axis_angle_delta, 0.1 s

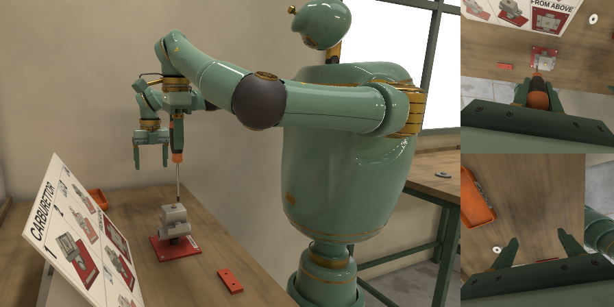R 533 -261 158, 0 0 -100, -98 -18 0, 80. L 477 35 291, 0 0 -100, 10 -100 0, 29. Base. Camera 549 777 444, -26 -94 -23, -97 26 3

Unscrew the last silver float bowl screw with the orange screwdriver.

right position: 0.0 0.0 0.0
left position: -0.1 0.4 -1.1; rotation: 0.00 0.00 -1.00 27.6; gripper: 0.0
base: 0.0 0.0 0.0
